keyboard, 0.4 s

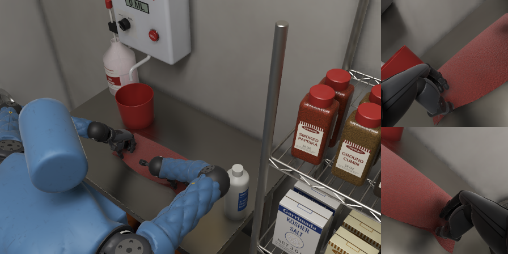R -91 1197 990, 1 100 1, 63 -1 77, 22, tips 16 20 124, 24 58 125, 6 61 125, -13 56 121. L -312 1198 1159, 1 100 2, -64 2 -77, 31, tips 16 -15 123, 25 -61 124, 6 -64 124, -14 -59 121. Camera 2116, -3 68 73, 100 4 0

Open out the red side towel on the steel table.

R> w1 x20 thumb 1 -3 -1 index 0 -5 0 middle 0 -6 -1 ring 0 -5 -1 L> x31 thumb 1 -19 -6 index -1 13 -3 middle 0 10 -2 ring 0 5 0
